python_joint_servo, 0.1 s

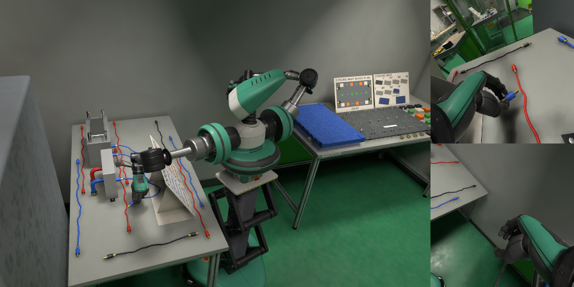R joints -1 131 26 128 103 -55 58, 414 -201 1204, 0 0 -100, 100 0 0, 28, tips 15 25 124, 21 68 125, 4 68 126, -12 69 122, -28 71 109. L joints 44 100 -73 111 -100 100 15, 182 549 908, -3 26 -97, 100 -8 -6, 9, tips 15 -34 124, 23 -61 125, 6 -53 126, -10 -43 56, -22 -41 51. Torso joints 320. Base. Camera -980 947 2093, 66 -50 -56, -56 -83 8
right.servo_j([-0.016, 2.287, 0.462, 2.240, 1.796, -0.967, 1.010])
right.gripper.move(0.028)
right.move_thumb(0.015, 0.025, 0.124)
right.move_index(0.021, 0.068, 0.125)
right.move_middle(0.004, 0.068, 0.126)
right.move_ring(-0.012, 0.069, 0.122)
right.move_little(-0.028, 0.071, 0.109)
left.servo_j([0.764, 1.745, -1.279, 1.942, -1.751, 1.738, 0.264])
left.gripper.move(0.009)
left.move_thumb(0.015, -0.034, 0.124)
left.move_index(0.023, -0.061, 0.125)
left.move_middle(0.006, -0.053, 0.126)
left.move_ring(-0.010, -0.043, 0.056)
left.move_little(-0.022, -0.041, 0.051)
torso.move(0.320)
base.move(0.000, 0.000, 0.000)

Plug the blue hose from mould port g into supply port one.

right.move_thumb(0.015, 0.025, 0.125)
left.servo_j([0.750, 1.703, -1.294, 1.915, -1.696, 1.737, 0.430])
left.gripper.move(0.000)
left.move_thumb(0.016, -0.046, 0.120)
left.move_index(0.023, -0.057, 0.124)
left.move_middle(0.006, -0.045, 0.122)
left.move_little(-0.021, -0.041, 0.051)
